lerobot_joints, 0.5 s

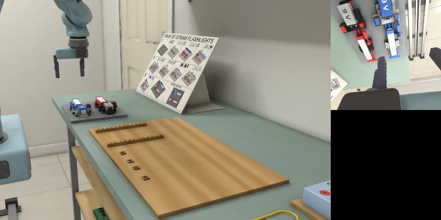R joints -45 26 -4 115 -9 46 119, 393 294 144, 0 -1 -100, -100 3 0, 71. Torso joints 526. Base. Camera 154 -877 333, 42 87 -27, 90 -44 0
{"j1.pos": -45.0, "j2.pos": 26.1, "j3.pos": -4.4, "j4.pos": 115.2, "j5.pos": -9.3, "j6.pos": 45.7, "j7.pos": 118.7, "grip.pos": 99, "t1.pos": 525.7, "forward.pos": 0.0, "left.pos": 0.0, "turn_left.pos": 0.0}

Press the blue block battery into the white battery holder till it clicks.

{"done": true}
